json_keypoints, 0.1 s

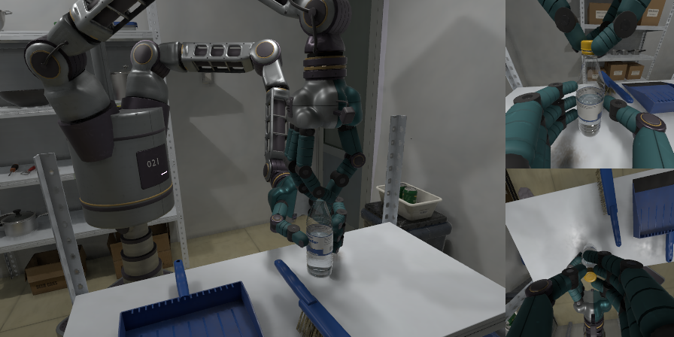R 843 -186 224, 0 0 -100, -82 -57 0, 14, tips 0 -21 230, 37 -2 228, 0 21 235, -37 15 235. L 827 -165 94, 61 -77 -17, -79 -62 0, 52, tips 0 42 231, 37 -38 234, 0 -39 234, -37 -39 234. Camera 994 -821 471, -43 85 -29, 90 44 -5
{"right": {"points": [842.5, -186.0, 344.0, 856.7, -176.4, 224.0, 829.1, -195.4, 223.9], "thumb": [0.0, -21.3, 230.2], "index": [36.8, -1.9, 228.5], "middle": [0.0, 20.6, 234.5], "ring": [-36.8, 15.2, 234.9]}, "left": {"points": [754.2, -71.6, 114.1, 798.8, -187.0, 93.8, 855.7, -142.3, 93.7], "thumb": [0.0, 41.8, 231.1], "index": [36.8, -38.3, 233.7], "middle": [0.0, -38.8, 233.9], "ring": [-36.8, -39.2, 234.1]}}

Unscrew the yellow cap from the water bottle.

{"right": {"points": [844.3, -185.0, 345.1, 852.2, -178.4, 225.1, 836.7, -191.2, 225.1], "thumb": [0.0, -1.3, 222.2], "index": [36.9, 0.1, 229.5], "middle": [0.0, 4.6, 228.5], "ring": [-36.9, -1.8, 227.9]}, "left": {"points": [754.4, -71.5, 114.5, 804.5, -182.4, 93.9, 849.7, -147.1, 93.5], "thumb": [0.0, 12.1, 221.7], "index": [36.9, -22.3, 229.3], "middle": [0.0, -22.6, 229.5], "ring": [-36.9, -21.9, 229.6]}}
